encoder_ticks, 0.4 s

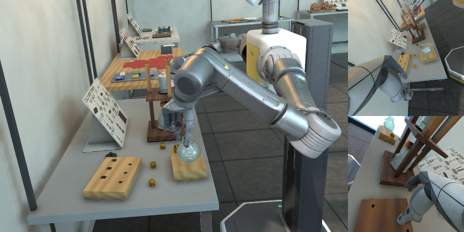R joints 5 85 -19 113 105 -51 -44, 481 -458 81, -1 -1 -100, 51 86 -1, 81, tips 11 3 134, 27 101 136, 6 99 136, -11 44 70. L joints 3 76 31 110 113 -98 -37, 443 519 315, 0 0 -100, -45 89 0, 21, tips 14 -24 134, 17 -77 135, 7 -47 80, -11 -44 71. Torso joints 656. Base. Camera 456 1425 727, 1 -94 -35, -100 2 -7
2104,3010,1837,3330,3241,1470,1542,81,11,3,134,27,101,136,6,99,136,-11,44,70,2082,2911,2404,3296,3338,929,1631,21,14,-24,134,17,-77,135,7,-47,80,-11,-44,71,656,0,0,2048

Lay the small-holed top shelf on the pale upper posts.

2060,3044,1806,3376,2964,1634,2010,88,10,-1,133,26,103,135,6,103,135,-11,43,71,2082,2911,2405,3296,3339,929,1631,21,14,-24,134,16,-76,135,6,-47,80,-10,-44,70,656,0,0,2048
